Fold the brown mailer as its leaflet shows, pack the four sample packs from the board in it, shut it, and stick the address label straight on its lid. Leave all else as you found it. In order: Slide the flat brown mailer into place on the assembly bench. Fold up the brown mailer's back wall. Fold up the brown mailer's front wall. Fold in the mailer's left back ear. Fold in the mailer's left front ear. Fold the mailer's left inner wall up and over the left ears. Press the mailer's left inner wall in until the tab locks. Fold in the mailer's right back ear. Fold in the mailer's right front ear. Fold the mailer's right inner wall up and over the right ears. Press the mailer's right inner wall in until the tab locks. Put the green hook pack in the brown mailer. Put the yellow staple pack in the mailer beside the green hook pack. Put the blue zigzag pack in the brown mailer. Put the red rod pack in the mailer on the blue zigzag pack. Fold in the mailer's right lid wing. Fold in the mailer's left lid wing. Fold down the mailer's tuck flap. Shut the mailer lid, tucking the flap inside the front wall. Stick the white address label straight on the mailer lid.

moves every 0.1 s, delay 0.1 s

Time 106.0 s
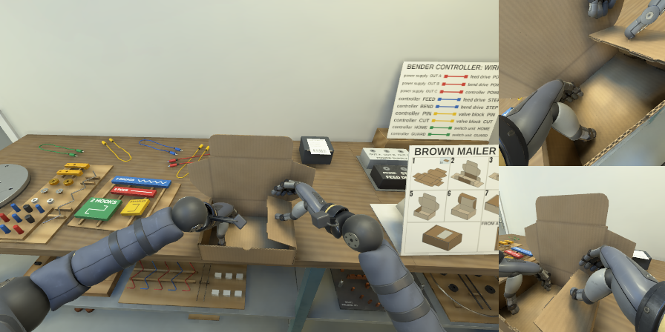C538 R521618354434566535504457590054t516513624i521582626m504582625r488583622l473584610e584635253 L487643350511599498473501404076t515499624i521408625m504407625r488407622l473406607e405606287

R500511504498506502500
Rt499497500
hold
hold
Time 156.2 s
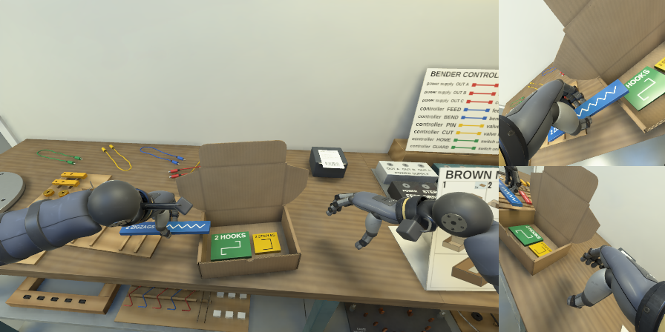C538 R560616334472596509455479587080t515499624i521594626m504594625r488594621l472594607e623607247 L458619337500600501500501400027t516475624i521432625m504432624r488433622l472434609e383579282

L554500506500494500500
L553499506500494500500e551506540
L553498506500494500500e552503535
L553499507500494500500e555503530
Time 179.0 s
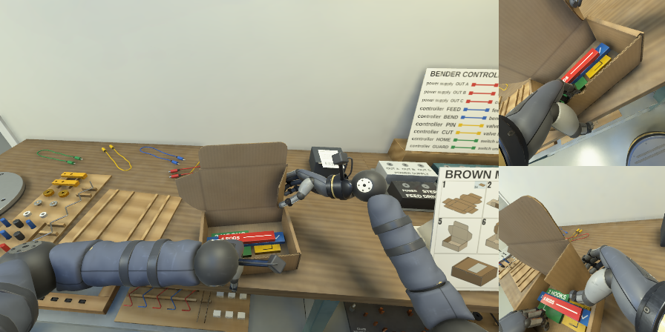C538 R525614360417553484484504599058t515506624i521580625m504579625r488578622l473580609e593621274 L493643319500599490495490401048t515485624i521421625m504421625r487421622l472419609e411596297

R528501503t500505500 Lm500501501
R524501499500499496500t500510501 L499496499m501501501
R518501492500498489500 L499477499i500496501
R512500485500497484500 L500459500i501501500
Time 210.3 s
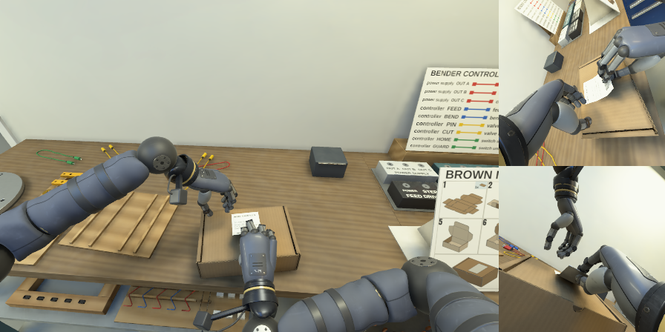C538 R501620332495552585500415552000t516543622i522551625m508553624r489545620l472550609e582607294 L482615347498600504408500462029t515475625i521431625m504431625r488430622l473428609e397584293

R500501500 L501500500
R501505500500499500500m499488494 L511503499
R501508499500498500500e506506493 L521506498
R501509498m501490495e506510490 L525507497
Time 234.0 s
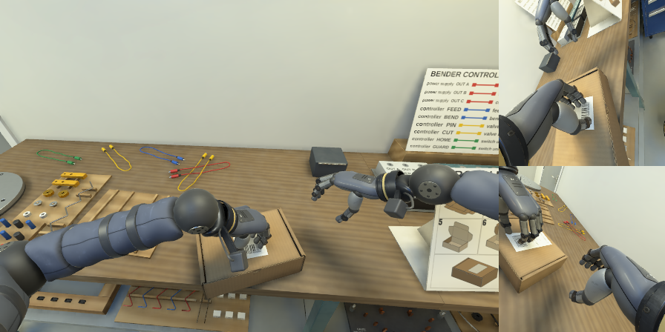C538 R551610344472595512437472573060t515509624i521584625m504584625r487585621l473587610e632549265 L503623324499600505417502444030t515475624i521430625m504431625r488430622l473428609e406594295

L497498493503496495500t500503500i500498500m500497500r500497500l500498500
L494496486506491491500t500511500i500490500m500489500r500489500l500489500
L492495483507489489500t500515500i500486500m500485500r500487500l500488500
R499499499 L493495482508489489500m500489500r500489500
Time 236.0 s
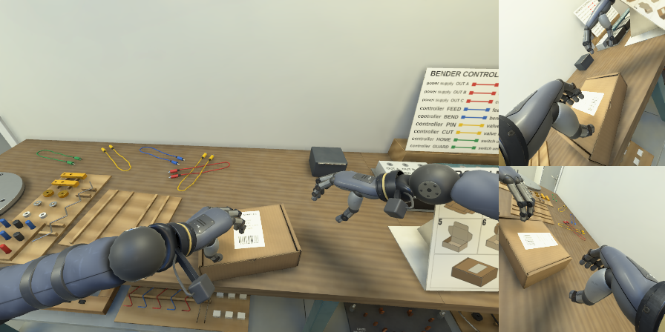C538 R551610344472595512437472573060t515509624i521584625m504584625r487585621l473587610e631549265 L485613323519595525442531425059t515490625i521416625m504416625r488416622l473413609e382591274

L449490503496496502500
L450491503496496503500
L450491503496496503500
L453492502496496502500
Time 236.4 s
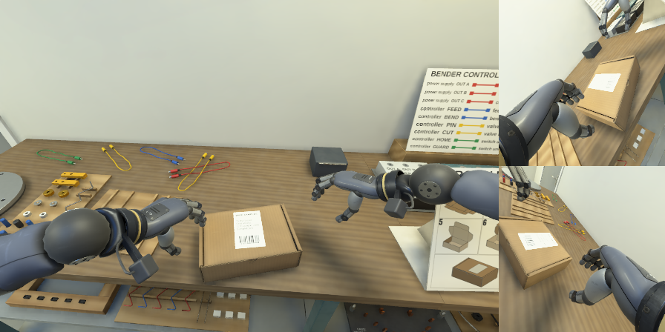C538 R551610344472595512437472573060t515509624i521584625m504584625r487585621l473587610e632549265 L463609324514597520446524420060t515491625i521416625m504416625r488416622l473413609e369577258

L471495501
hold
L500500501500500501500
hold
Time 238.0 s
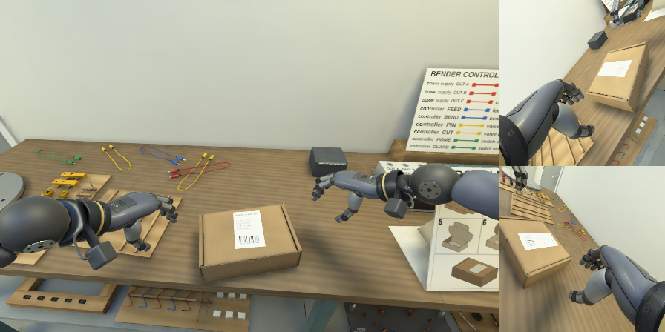C538 R551610344472595512437472573060t515509624i521584625m504584625r487585621l473587610e632549265 L452607324511598518447521418060t515491625i521416625m504416625r488416622l473413609e366573253

done
